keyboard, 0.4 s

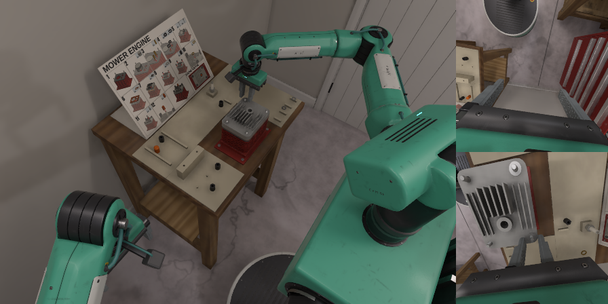R 99 823 788, 0 100 0, -82 0 57, 24. L -173 642 170, 0 100 0, -58 0 -82, 110. Base. Camera 971, 4 83 55, 100 -4 0

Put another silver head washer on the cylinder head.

R> d46 f1 w26 z5
